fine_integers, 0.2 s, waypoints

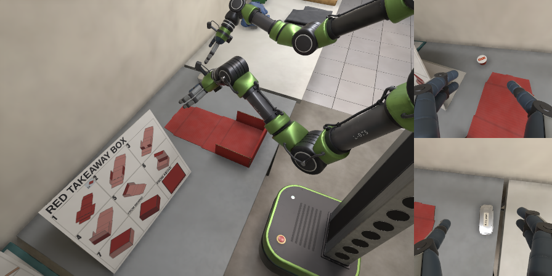R 772 -298 171, 49 11 -87, 21 -98 0, 118, tips 0 -68 146, 12 67 146, -12 67 147. L 690 72 210, 69 31 -65, 21 -95 -24, 86, tips 0 52 145, 12 -51 146, -12 -51 146. Base. Camera 305 713 847, 28 -58 -76, -90 -43 0
77198,-29754,17064,-29636,-3217,-7949,11754,0,-6759,14588,1152,6703,14638,-1151,6708,14655,68980,7173,21030,-26050,-1390,-11125,8593,0,5193,14541,1151,-5109,14646,-1152,-5112,14650,0,0,0

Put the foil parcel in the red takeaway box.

77213,-29771,17045,-29639,-3217,-7944,12610,0,-7459,14588,1151,7303,14638,-1151,7307,14655,68972,7170,21005,-26045,-1383,-11130,8590,0,5219,14539,1152,-5132,14646,-1151,-5133,14650,-1,5,3
